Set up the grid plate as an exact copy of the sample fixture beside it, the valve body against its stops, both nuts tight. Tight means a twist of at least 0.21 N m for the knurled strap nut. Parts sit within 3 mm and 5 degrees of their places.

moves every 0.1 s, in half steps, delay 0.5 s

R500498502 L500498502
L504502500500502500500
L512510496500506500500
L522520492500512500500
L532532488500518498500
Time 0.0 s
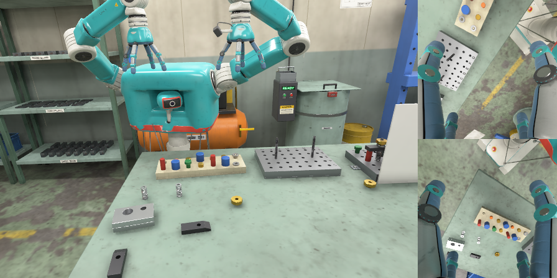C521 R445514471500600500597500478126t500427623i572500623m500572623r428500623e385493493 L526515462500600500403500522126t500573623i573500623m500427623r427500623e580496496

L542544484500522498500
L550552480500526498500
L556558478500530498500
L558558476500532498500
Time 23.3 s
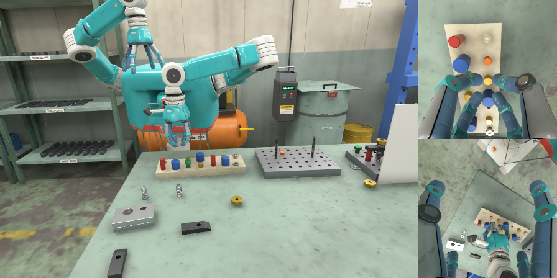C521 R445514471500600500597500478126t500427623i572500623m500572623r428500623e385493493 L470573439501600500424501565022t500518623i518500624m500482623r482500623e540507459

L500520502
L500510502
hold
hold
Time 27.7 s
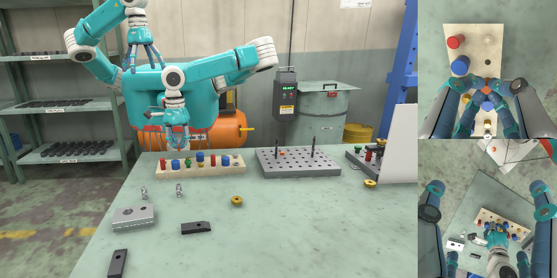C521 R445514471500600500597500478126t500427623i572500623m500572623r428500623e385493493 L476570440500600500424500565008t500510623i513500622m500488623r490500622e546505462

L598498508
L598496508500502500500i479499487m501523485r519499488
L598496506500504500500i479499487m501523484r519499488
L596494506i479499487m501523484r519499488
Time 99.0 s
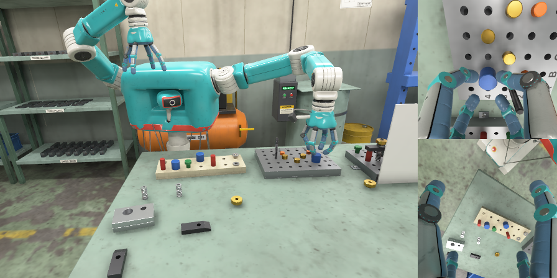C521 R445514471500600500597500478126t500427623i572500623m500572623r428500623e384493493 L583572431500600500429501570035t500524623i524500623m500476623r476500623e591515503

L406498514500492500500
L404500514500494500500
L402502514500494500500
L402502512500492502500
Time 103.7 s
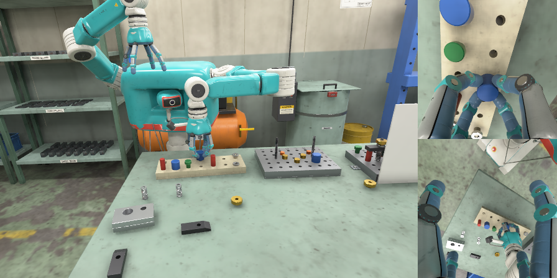C521 R445514471500600500597500478126t500427623i572500623m500572623r428500623e384493493 L490580441500600500414500550020t500517623i517500623m500483623r483500623e559528463

L528434498500496500500
L548450494500490500500
L572472488500486500500e548480538
L588486482500484500500
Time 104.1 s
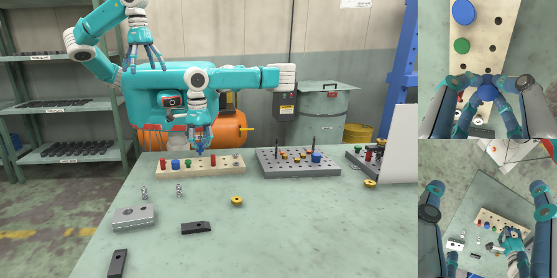C521 R445514471500600500597500478126t500427623i572500623m500572623r428500623e384493493 L490569441500600500414500550020t500517623i517500623m500483623r483500623e559523463

L594492482500484498500
L594494482500484498500
L596494480500482500500
L596490480500482500500
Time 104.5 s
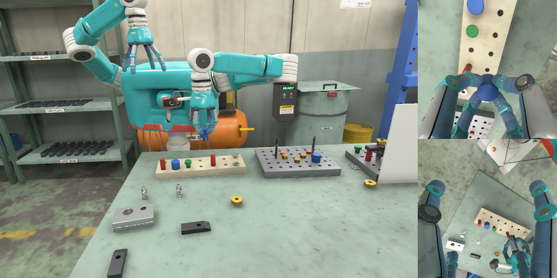C521 R445514471500600500597500478126t500427623i572500623m500572623r428500623e384493493 L500559439500600500411500545020t500517623i517500623m500483623r483500623e566518469

L594490482500484500500
L592490482500484500500
L594492480498482498500
L594494480498482498500
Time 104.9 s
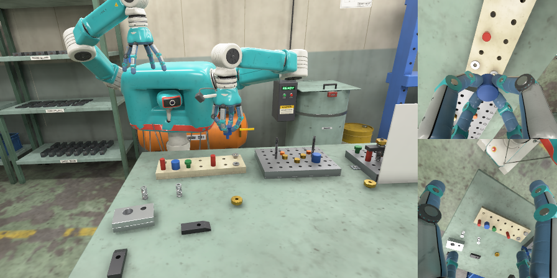C521 R445514471500600500597500478126t500427623i572500623m500572623r428500623e384493493 L518559435501600500406500535020t500517623i517500623m500483623r483500623e577517479

L596494480500484500500
L596492480500484500500
L592490482500482500500i478501488m501522487r521501488
L588492482500484498500i478501488m501522487r521501488
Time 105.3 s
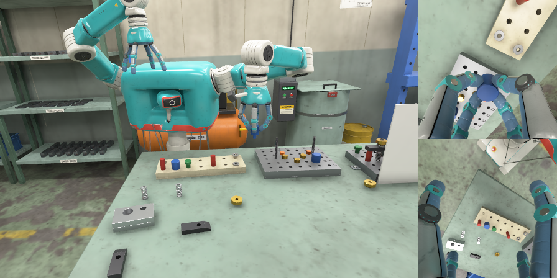C521 R445514471500600500597500478126t500427623i572500623m500572623r428500623e384493493 L539557431500600500402500522020t500517623i517500623m500483623r483500623e583515488

L574498484500486498500i478501488m501522487r521501488
L554508490500488500500i478501488m501522487r521501488
L532522496i478501488m501522487r521501488
L516536498i478502488m501522487r521502488
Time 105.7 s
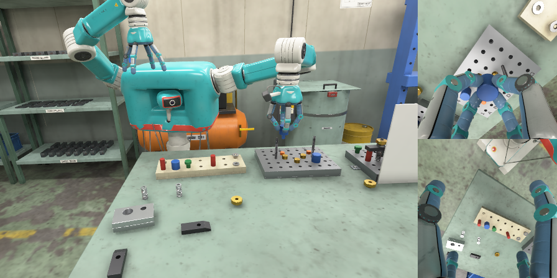C521 R445514471500600500597500478126t500427623i572500623m500572623r428500623e384493493 L560557426500600500400500509020t500517623i517500623m500483623r483500623e586515493

L506546500i478502488m501522487r521502488e504502506
L500548502i478502488m501522487r521502488
L500546502i478502488m501522487r521502488
L500546502i478502488m501522487r521502488
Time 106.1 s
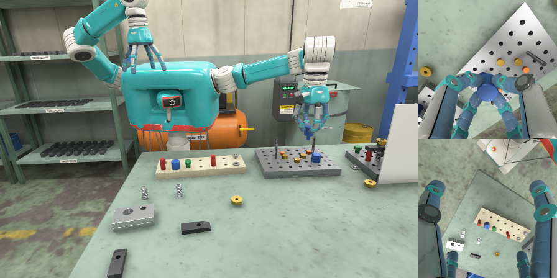C521 R445514471500600500597500478126t500427623i572500623m500572623r428500623e384493493 L574558423500600500400500499020t500517623i517500623m500483623r483500623e587516494

L500536500i478502488m501522487r521502488
L500524500i478502488m501522487r521502488
L500510502i478502488m501522487r521502488
Li478502488m501522487r521502488
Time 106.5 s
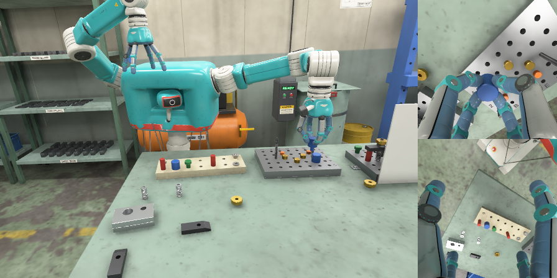C521 R445514471500600500597500478126t500427623i572500623m500572623r428500623e384493493 L575569423500600500400500499020t500517623i517500623m500483623r483500623e588517494

Li478502488m501522487r521502488
Li478502488m501522487r521502488
L500496500i478502488m501522487r521502488
L500500500t500484492i478502488m501522487r521502488
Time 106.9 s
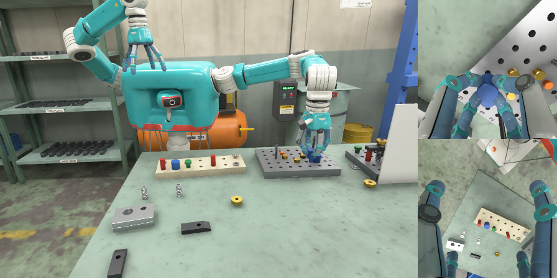C521 R445514471500600500597500478126t500427623i572500623m500572623r428500623e384493493 L575576423500600500400500499020t500517623i517500623m500483623r483500623e588519494

L502506502i478502488m501522487r521502488
L502506502i478502488m501522487r521502488
L500504502i478502488m501522487r521502488
Li478502488m501522487r521502488
Li478502488m501522487r521502488
Li478502488m501522487r521502488
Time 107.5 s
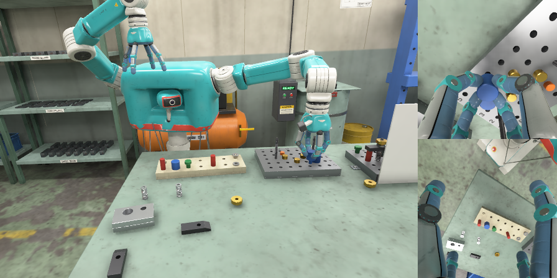C521 R445514471500600500597500478126t500427623i572500623m500572623r428500623e384493493 L575577423500600500400500499020t500517623i517500623m500483623r483500623e588519494

Li478502488m501522487r521502488
Li478502488m501522487r521502488
L502498502i478503488m501522487r521503488
L502500504i478503488m501522487r521503488
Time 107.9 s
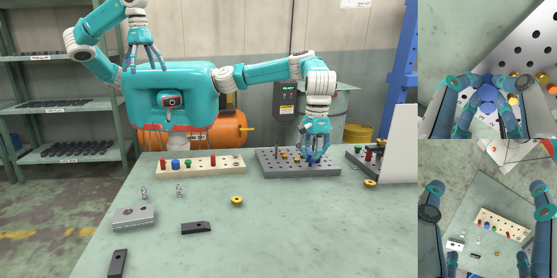C521 R445514471500600500597500478126t500427623i572500623m500572623r428500623e384493493 L575579423500600500400500499020t500517623i517500623m500483623r483500623e588519494

L500500504i478503488m501522487r521503488
L500500502i478503488m501522487r521503488
Li478503488m501522487r521503488
Li478503488m501522487r521503488
Li478503488m501522487r521503488
Li478503488m501522487r521503488
L500496502i478503488m501522487r521503488
